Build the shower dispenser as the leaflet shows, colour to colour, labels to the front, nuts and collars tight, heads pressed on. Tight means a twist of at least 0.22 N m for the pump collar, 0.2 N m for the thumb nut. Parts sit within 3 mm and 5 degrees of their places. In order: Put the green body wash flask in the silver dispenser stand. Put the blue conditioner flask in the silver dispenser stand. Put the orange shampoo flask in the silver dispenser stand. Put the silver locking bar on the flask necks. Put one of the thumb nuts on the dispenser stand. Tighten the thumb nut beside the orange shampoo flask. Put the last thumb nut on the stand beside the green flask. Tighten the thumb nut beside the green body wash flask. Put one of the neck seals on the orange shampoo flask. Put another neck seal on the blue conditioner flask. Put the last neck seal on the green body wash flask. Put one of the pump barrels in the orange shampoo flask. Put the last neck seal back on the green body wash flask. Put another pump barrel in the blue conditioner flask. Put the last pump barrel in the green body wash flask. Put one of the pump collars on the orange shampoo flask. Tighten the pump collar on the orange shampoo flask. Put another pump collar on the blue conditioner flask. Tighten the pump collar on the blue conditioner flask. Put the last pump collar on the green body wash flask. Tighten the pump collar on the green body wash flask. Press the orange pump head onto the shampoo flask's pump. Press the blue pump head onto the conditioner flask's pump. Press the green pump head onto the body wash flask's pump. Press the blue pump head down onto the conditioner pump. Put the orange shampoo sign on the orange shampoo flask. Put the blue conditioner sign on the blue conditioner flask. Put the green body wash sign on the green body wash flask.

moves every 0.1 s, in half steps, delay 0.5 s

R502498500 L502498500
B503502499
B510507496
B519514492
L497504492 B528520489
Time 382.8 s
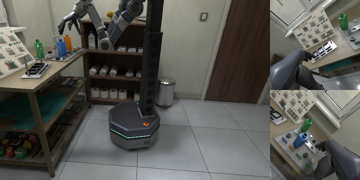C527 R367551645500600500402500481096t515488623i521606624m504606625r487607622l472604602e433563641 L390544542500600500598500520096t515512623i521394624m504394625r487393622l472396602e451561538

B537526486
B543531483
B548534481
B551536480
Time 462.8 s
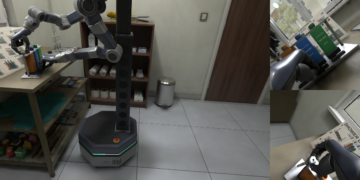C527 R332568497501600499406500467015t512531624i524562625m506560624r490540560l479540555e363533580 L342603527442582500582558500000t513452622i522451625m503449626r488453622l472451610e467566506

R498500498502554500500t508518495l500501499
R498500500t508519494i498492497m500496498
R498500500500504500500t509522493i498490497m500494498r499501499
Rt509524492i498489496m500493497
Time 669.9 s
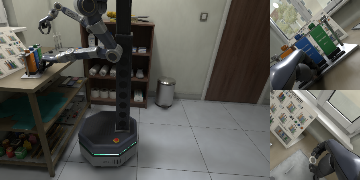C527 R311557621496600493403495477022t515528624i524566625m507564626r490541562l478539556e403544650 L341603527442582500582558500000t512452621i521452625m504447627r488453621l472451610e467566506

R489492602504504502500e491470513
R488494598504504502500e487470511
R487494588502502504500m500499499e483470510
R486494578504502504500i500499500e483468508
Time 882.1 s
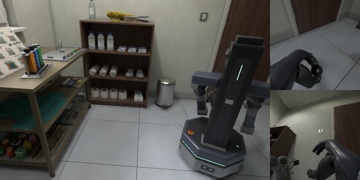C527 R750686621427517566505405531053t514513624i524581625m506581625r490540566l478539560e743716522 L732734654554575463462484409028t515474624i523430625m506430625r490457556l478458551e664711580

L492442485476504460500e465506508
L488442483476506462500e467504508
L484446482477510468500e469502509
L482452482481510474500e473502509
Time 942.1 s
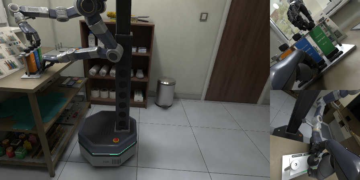C527 R323567546500600500588500452044t515517624i524576625m506576625r490540566l478539560e356520601 L343603528442581500581558500000t514452622i521445626m503449626r487453622l472451609e468565506

R500500500500588500500i500502500m500496500
R500498500498596500500t501508498i500497499m500497499r500500499e541544588
R500498500498598500500t502522494i499491497m500492496r500500497l500500498
R502500500500598500500t503533489i498485496m499487495l500500497
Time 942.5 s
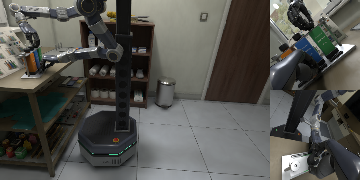C527 R323567546500600500581501442032t515524624i524571625m506571625r490540566l479539559e357521605 L343603528442581501581558500000t514452622i521445626m503449626r487453622l472451609e468565506

R502498498500598500500i498484496m499486494r500500497e544524560
R502498498498596500500t504530489i498482495m499485494r500500497l501500497
R502500498498594500500t505528490r500500497e529526523
R502498498500596500500t505527491i497484496m500487496r500500497l501501498e520538496
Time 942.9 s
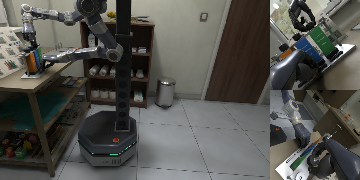C527 R322568546500600501525501403029t515525624i524570625m506568625r490540565l479539559e365531623 L343603528442581500581558500000t514452622i521445626m503449626r487453622l472451609e468565506

R502498496500598500500t505524492i497485496m501489496r500500497l500500498
R500500496500598500500t504522493i498488497m501491497l500500498
R500500496502598500500t504518495i498490498m501493498r500501497l500500498
R500500496502600500500t504515496i498491498m500495498l500501498e467502433
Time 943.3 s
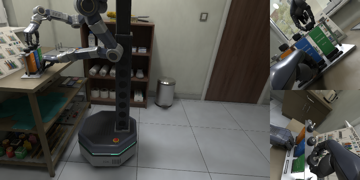C527 R323568546500600500454500411026t513527624i525569625m505567624r490540561l479539555e373536632 L343603528442581500581558500000t514452622i521445626m503449626r487453622l472451609e468565506

R498500496502600500500t504514496i498492498e460488426
R498500498502600500500t505513497m500495498r499501499l500501499
R498500500502588500500t508514497l500501499
R502500498502550500500t509516496m500494498r499501499e485494451
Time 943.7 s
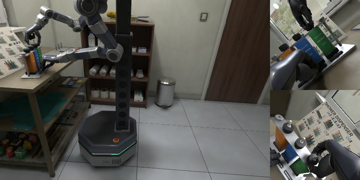C527 R323567546500600500406500466027t514526624i524569625m506567625r491540559l479540553e373542625 L343603528442581500581558500000t514452622i521445626m503449626r487453622l472451609e468565506

Rt511518496i499492498m499493498r500501499
Rt512517496r500502499
Rt513517496
Rt508511498i498494499m500496499r500501500
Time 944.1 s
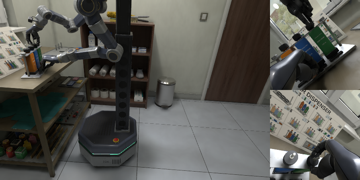C527 R323567546499600499406500535027t510525624i524568625m506567624r490541557l479541551e366541609 L343603528442581500581558500000t514452622i521445626m503449626r487453622l472451609e468565506

R500500496502498498500t502503500i499499500m500499500r500499500
R498500496502484498500t500499500i500501500m500501500
R498502496502450498500t500498500i500502500m500503500
R500502496502420498500t501497500i500504500m501504500e520500572
R502502500502410500500t501495500i500506500m501506500r500499501l500500501
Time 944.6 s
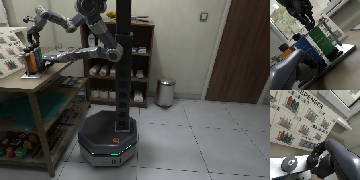C527 R323567546499600499409499541026t510526624i524568625m506566624r490543556l478541551e366541607 L343603528442581500581558500000t514452622i521445626m503449626r487453622l472451609e468565506

R500500502500420500500t504492500i500507500m501509500r500500503l500499501
R500500500500454500500t504494500m500507500r500499504l500498505
Rt504497500r500499507l500499504
hold
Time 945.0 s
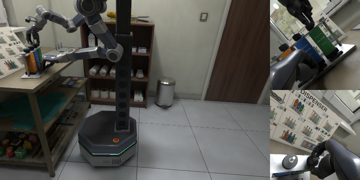C527 R322567546499600500401499516031t509523624i524570625m505569625r490542556l478541551e368541616 L343603528442581501581558500000t514452622i521445626m503449626r487453622l472451609e468565506

Rt502500500r500499504l501500504
Rt501507500i500494500m500495500r500500503l501499504
R502500498500502498500t501512500i500488500m500489500e496492502
Rm500489500e496492500
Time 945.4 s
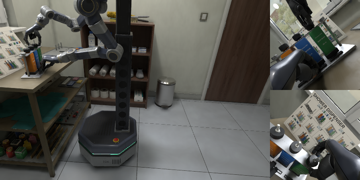C527 R323567546499600500405499470046t513516624i524577625m506577625r490541559l478540554e372541625 L343603528442581500581558500000t514452622i521445626m503449626r487453622l472451609e468565506

R502500498500504500500t501504500i499498500m500498500
R500502498500512500500t501515496i499495498m500496498r500500498l500501498
R500502498500520500500t503528490i498489496m500490495r500500497l501500497
R500500498502526500500t503531488i498485495m499486494l501500497
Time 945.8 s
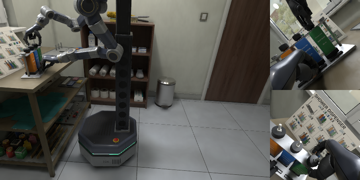C527 R323567546499600500404499471041t515519624i524574625m506575625r490540565l479539559e371540625 L343603528442581500581558500000t514452622i521445626m503449626r487453622l472451609e468565506

R498500498502530500500t504531488i498484495m499484494r500500497l501501498
R496500500500532500500t505530489r500500497l500500498
R496500502500530500500i498485496l500500498
R498500502500530500500t508530489r500500497l500500498
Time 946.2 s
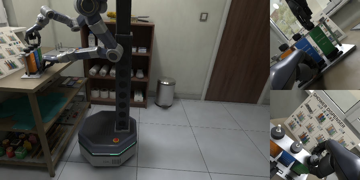C527 R323567546500600499403500477029t515525624i524569625m506570625r490540565l479539558e371540623 L343603528442581500581558500000t514452622i521445626m503449626r487453622l472451609e468565506

R498500502502532500500t509529490i498488497m499485495l500501498e487494475
R498500504502532500500t510527491i498489497r500501497l500501498
R498500504500532500500t511525492i498490497m499486495l500501498
R498500502500532500500t512523493m500487496r500501498
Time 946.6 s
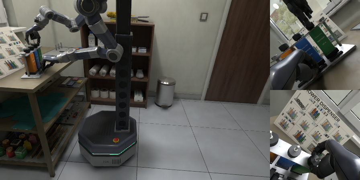C527 R323567545500600500400500499027t511527623i524567624m506570624r490540561l479540555e369541617 L343603528442581501581558500000t514452622i521445626m503449626r487453622l472451609e468565506

R498500502502532500500t512522493i497492497m500488496l500501499
R498500502502528500500t513521494i497492498m499489497r499501499l500501499
R500500502500518500500t514520494
Rr499501499
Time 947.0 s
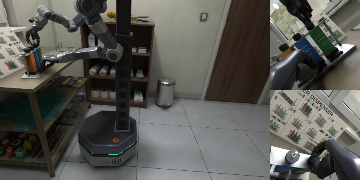C527 R323567545500600500402500521026t509527623i525566625m506570625r490541558l479540553e367541612 L343603528442581501581558500000t514452622i521445626m503449626r487453622l472451609e468565506

Rt515520494m500490496r500501499
hold
Rt510513497i498494498m500493498
R500500504500498500500t502503500i499498500m500498500
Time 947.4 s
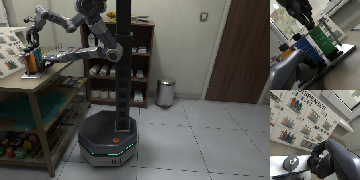C527 R323567545500600500408500540026t509527623i525566625m506570625r490542557l478542551e366541607 L343603528442581501581558500000t514452622i521445626m503449626r487453622l472451609e468565506

R500500504500484500500t499499500i500501500m499501500r500499500
R500502504502450498500t499498500i500502500m499503500e509496551
R502502502502422498500t499498499i500503500m500504500
R502500502500410500500t500495500i500506500m500506500r500500501l500500501e527498582
R502500498498418500500t502492500i499509500m501506500r500499502l500498504
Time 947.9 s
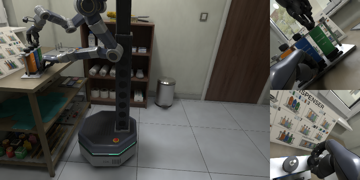C527 R323567546499600500409499541027t511526624i526567625m506569625r490543556l478542551e366541607 L343603528442581501581558500000t514452622i521445626m503449626r487453622l472451609e468565506

R502498498498452500500t504493501r500499506l500499503
R502498496i498504500r500499504l501498505
Rt502499500l500500503
Rt501500500r500501504l500500503
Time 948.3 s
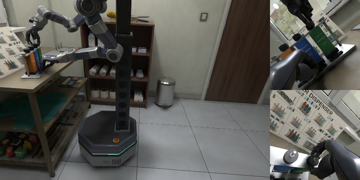C527 R323568546500600501400500500034t510523623i526570625m505573625r490542556l478542551e369540621 L343603528442581500581558500000t514452622i521445626m503449626r487453622l472451609e468565506

Rt501508500i500494500m500494500r500500505l501499504
R500500496t501512500i500488500m500488500l501499503
R499502494500502500500t501512500i500488500
R499500494500506500500t501505499i500498499m500498499
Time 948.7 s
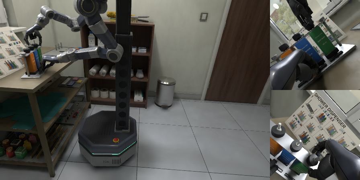C527 R323567546500600500404500471048t514515624i524578625m506578625r490540561l478540555e372540625 L343603528442581500581558500000t514452622i521445626m503449626r487453622l472451609e468565506

R500500496500510500500t502516495i499494498m500495497r500500498l500500498
R500500498500520500500t503529490i498489496m499489495r500500497
R500500500500526500500t503531489i498485496m499486495l501500497
R500500498500530500500t504530489i498484496m499484495r500500497l501501497e488494479
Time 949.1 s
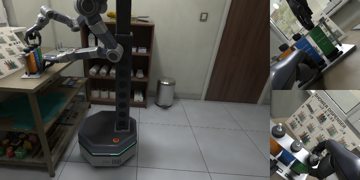C527 R323567546500600500404500471032t515523624i524570625m506570625r490540566l479539560e371541625 L343603528442581500581558500000t514452622i521445626m503449626r487453622l472451609e468565506

R500500498502530500500t506530489r500500497
R498500500502530500500t509530489m500483494l500500498
R498500500500532500500t511530489m500484494r500500497l500500498
R500500500500532500500t512529490i497488496m500485494l500500498
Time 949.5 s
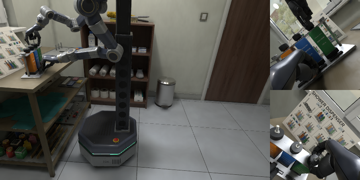C527 R323568546500600500402500482027t513527623i524569625m506569624r490540564l479539558e370541622 L343603528442581500581558500000t514452622i521445626m503449626r487453622l472451609e468565506

R500498500502532500500t514526492i498490497m499486495r500501497l500501498
R500498500502532500500t515524493i498491498m499487496l500501498
R500500500500532500500t517522494i498492498m498488496r500501498l500501498
R500500500500532500500t517520494i498493498m498489496
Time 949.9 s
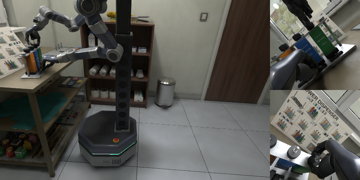C527 R323568545500600500400500504026t508526623i524567625m506569625r490540561l479540555e368541616 L343603528442581501581558500000t514452622i521445626m503449626r487453622l472451609e468565506

R500498498500528500500t517518495m499491497r499501499l500501499
Rt512518495i497493498
R500500500502506500500t512521494i497491498m500489496r499501499
R500500500t512524492i497490497m500487495r500501499
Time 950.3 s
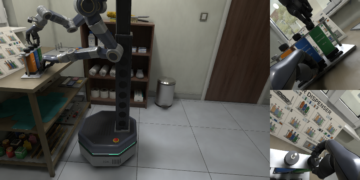C527 R323568546500600500404500527026t508526623i525567625m507569625r490541558l479541552e366541610 L343603528442581501581558500000t514452622i521445626m503449626r487453622l472451609e468565506

hold
Rt508516496i498493498m499492497
R500500502500498500500t502504500i500499500m500498500
R502500504500482500500t500499500i500501500m500501500e503496524
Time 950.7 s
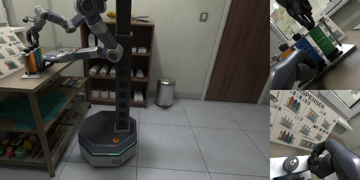C527 R323567545500600500409500541027t513526624i524567625m506569625r490542556l478542551e366541606 L343603528442581501581558500000t514452622i521445626m503449626r487453622l472451609e468565506

R502502502500448500500t500498500i500503500m500503500r500499500
R502502500500416498500t500497500i500504500m500504500
R502500500500404498500t500495500i500506500m500505500r500499501l500500501e529496587
R500500500498414500500t501492500i499507500m500506500r500499502l500498504
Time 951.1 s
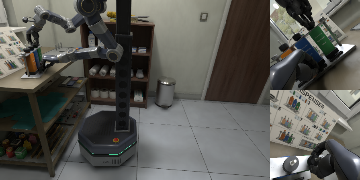C527 R323567545500600500409500540027t512526624i524567625m506570625r490543556l478542551e366541607 L343603528442581501581558500000t514452622i521445626m503449626r487453622l472451609e468565506

R500500498498450502500t502494500i499506500r500499506l500499503
Rr500499505l501498505
Rl500500503
Rr500500502l500500503
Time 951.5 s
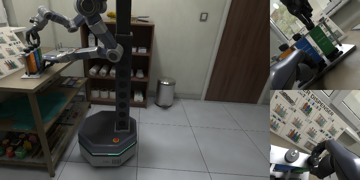C527 R323568546500600501400500496034t513522624i525571625m506573625r490542556l478542551e370540621 L343603528442581500581558500000t514452622i521445626m503449626r487453622l472451609e468565506

Rt501507500i500494500m500494500r500500504l501499503
R500498498t501512500i500488500m500488500l501499503
R500498496500502498500m500488500
R500498496500506498500t500506499i500498500m500497499l501500500
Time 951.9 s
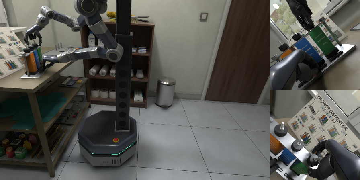C527 R323568546499600500406499466047t514516624i524577625m506578625r490540562l478540556e372540626 L343603528442581500581558500000t514452622i521445626m503449626r487453622l472451609e468565506

R500500498500510500500t501517496i499495499m500494497r500500498l500500498
R500500498500518500500t503529490i498489496m500488494r500500497
R500500498500524500500t503531488i498485495m500485493l501500497
R500500498500528500500t504531488i498483495m499482493r500500497
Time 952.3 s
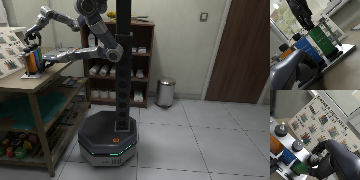C527 R323567546500600500406499466031t515523624i524570625m506570626r490540565l479539559e372540626 L343603528442581500581558500000t514452622i521445626m503449626r487453622l472451609e468565506

R498500498502528500500r500500497l501501497
R498500500502528500500t508531489e488494479
R498500502500530500500t510530489i497487496m500483494r500500497l500500498
R500500502500530500500t511527491i497489497m500485495l500500498
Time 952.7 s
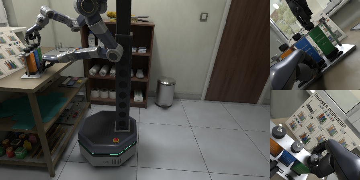C527 R323568546500600500403500476027t514527624i524568625m506570625r490540563l479539558e371541623 L343603528442581500581558500000t514452622i521445626m503449626r487453622l472451609e468565506

R500500502502528500500t512524492i497490497m500487496r500501497l500500498
R498500502502530500500t514521494i497492498m499488496l500501498
R498500502502530500500t516519495i497493498m499489496
R498500504500530500500t517518495m499488496r499501499l500501499
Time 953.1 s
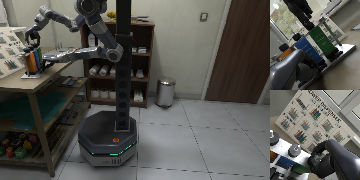C527 R323568545500600500400500497026t509527624i525566625m506570625r490540560l479540555e369540618 L343603528442581501581558500000t514452622i521445626m503449626r487453622l472451609e468565506

R500500500500530500500t516517496i498492498m499490497l500501499
R500500496500530500500t514518495i498490497m499493498r499501499e489494471
R500500496500526500500t515521494i498488497r500501499l500501499
R499500492500514500500t514522493r500502499
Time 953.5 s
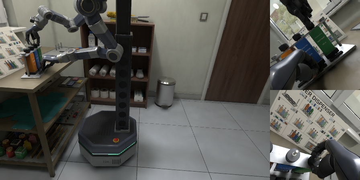C527 R323568545500600500402500517027t508527623i524567625m507570625r490541557l479540552e367541613 L343603528442581501581558500000t514452622i521445626m503449626r487453622l472451609e468565506

Rt515523493i498487497m500494498
Ri497487496
hold
Rt511515496i498491498m500497499
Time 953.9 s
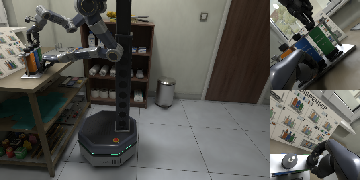C527 R323568547500600500407500538026t511526624i524569625m506566624r490542556l478541551e366540608 L343603528442581500581558500000t514452622i521445626m503449626r487453622l472451609e468565506

Rt503504500i500498500m500499500
R497498492t500499500i501501500m500501500
Rt500498500i501502500m500502500
Rt501497500i500504500m500504500
Rt502495500i500506500m500505500r500499501l500500501
Rt503494500m501508500r500498503l500498504
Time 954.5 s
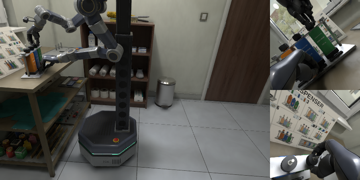C527 R323567547500600500409500542026t511526624i524569625m505565624r490543556l478542551e365540607 L343603528442581500581558500000t514452622i521445626m503449626r487453622l472451609e468565506

Rt503496500r500498507l500499503
Rt503498500i499501500r500500505l500499504
Rr500499503
R500494500m500500501r500500502l501498504
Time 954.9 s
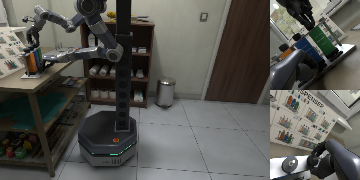C527 R323567546500600500409500542033t510523624i524572625m505569625r490543556l478542551e365540607 L343603528442581501581558500000t514452622i521445626m503449626r487453622l472451609e468565506

R500476500r500500502
R503460510r500500502l501499503
R510456537500494500500r500500502
R515466567500488500500e515496567
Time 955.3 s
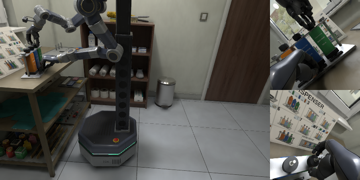C527 R323567546500600500409500542043t514518624i524576625m506576625r490542562l478541555e365540607 L343603528442581500581558500000t514452622i521445626m503449626r487453622l472451609e468565506

R519488586500480500500r500499501e536510593
R522508598500476500500r500499501e559524606
R523520604500474498500e582530608
R523524604502474500500e599530600
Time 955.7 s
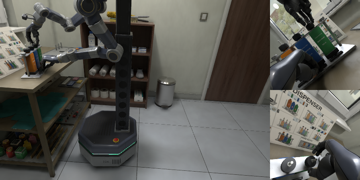C527 R323561548500600500409500541043t515518624i523576625m506576626r490541564l479539559e365538609 L343603528442581501581558500000t514452622i521445626m503449626r487453622l472451609e468565506

R523526602502474500500e612526591
R521526600500474500500e621522578
R520526598500474498500e625518563
R523524600500474498500e626510547
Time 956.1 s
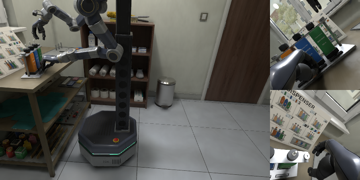C527 R328560568500600500403500526043t515518624i523576625m506576626r490540566l479539559e377542632 L343603528442581500581558500000t514452622i521445626m503449626r487453622l472451609e468565506

R523524600500474500500e624504535
R523524600500474500500e615498524
R521526602502474500500e600492516
R521528602502474500500e585488509
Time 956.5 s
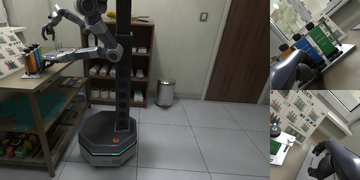C527 R332565590500600500400500506043t515518624i523576625m506576626r490540566l479539559e403547649 L343603528442581500581558500000t514452622i521445626m503449626r487453622l472451609e468565506

R521526602500474500500e571486507
R521524602500474500500
R523524602502474500500
R525524602502472500500
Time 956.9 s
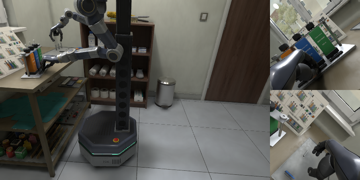C527 R338571613500600499401500486043t515518624i523576625m506576626r490540566l479539559e428547655 L343603528442581500581558500000t514452622i521445626m503449626r487453622l472451609e468565506

R523524602500472500500
R519524601500474500500e497482512
R518526599502474500500e486480516
R520526594502472500500e476480517
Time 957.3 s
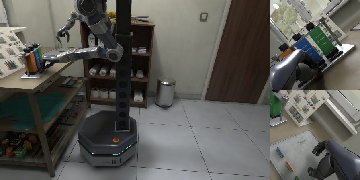C527 R342577636500600500406500467043t515518624i523576625m506576626r490540566l479539559e441544656 L343603528442581500581558500000t514452622i521445626m503449626r487453622l472451609e468565506

R519524584502472500500e468480517
R515518569502474500500e466478518
R511512551502480500500
R508506533502486500500
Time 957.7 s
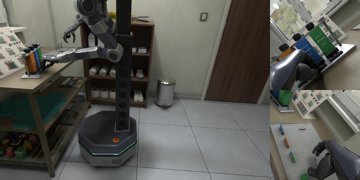C527 R347582659500600499414499449043t515518624i523576625m506576626r490540566l479539559e441541658 L343603528442581500581558500000t514452622i521445626m503449626r487453622l472451609e468565506

R503502514500492500500
R500500502
hold
hold
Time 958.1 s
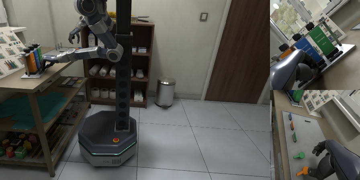C527 R351587677500600500426499433043t515518624i523576625m506576626r490540566l479539559e435537661 L343603528442581500581558500000t514452622i521445626m503449626r487453622l472451609e468565506

R502518498502502498500
R502538498
R502548496500502500500
R500546496
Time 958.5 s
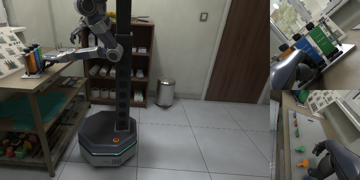C527 R352588680499600499430499429043t515518624i523576625m506576626r490540566l479539559e433536662 L343603528442581500581558500000t514452622i521445626m503449626r487453622l472451609e468565506

R500536496
R502526496
R500520496502500500500
R500516496
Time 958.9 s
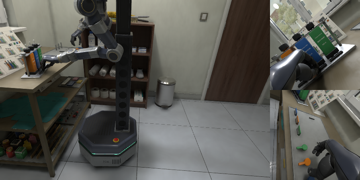C527 R353595680500600500429500430043t515518624i523576625m506576626r490540566l479539559e432539660 L343603528442581500581558500000t514452622i521445626m503449626r487453622l472451609e468565506

R500508498e500496502
hold
hold
hold
